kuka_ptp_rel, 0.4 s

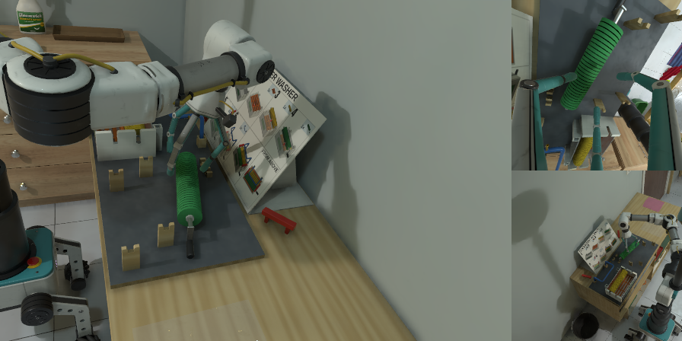R joints 75 62 -73 87 -88 103 38, 470 -341 120, -25 7 -97, -94 22 26, 90, tips 0 -51 199, 44 26 199, -44 26 199. Torso joints 369. Base. Camera 245 -1051 635, 42 71 -57, 90 -41 16

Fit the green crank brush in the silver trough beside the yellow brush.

PTP_REL {A1 0.04, A2 -0.30, A3 -0.06, A4 -1.48, A5 0.01, A6 0.58, A7 -0.70}
GRIP(90.6)
